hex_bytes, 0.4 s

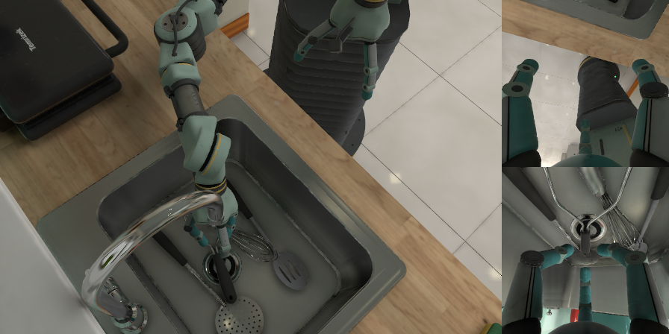R -13 874 243, 9 90 -44, 99 -14 -9, 42, tips 0 -29 146, 25 14 146, -25 14 146. L 212 601 517, 0 100 0, -100 0 7, 142, tips 0 82 147, 71 -41 147, -71 -41 147. Camera 974, 6 90 43, 100 -7 0

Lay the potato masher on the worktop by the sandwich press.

80D8028FD800800800B3F8008008008008008008008008007FD809802800800800000800800800800800800800800800
